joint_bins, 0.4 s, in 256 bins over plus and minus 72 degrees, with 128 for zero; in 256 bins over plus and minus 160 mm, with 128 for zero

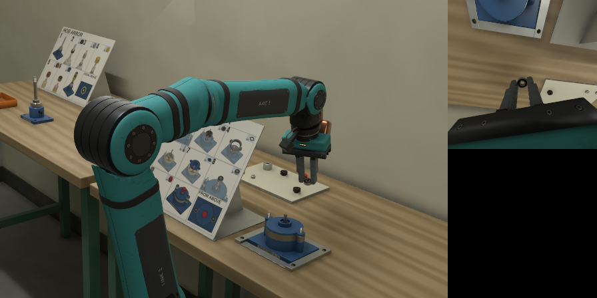R joints 54 -19 116 -1 71 -16, 319 -359 128, 11 -18 -98, 62 78 -7, 21. Base. Camera -1027 165 696, 92 -21 -33, -20 -98 5

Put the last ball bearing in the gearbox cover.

135 120 132 126 153 121 29 128 128 128
